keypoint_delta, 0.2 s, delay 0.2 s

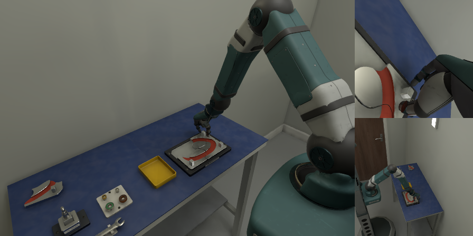R 102 604 813, 17 98 7, -64 5 77, 23, tips 15 21 124, 15 73 125, 7 44 73. Camera 643, -2 54 84, 100 4 0

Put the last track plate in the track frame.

R466466480482504501488501494t500500500i500500500m500500501
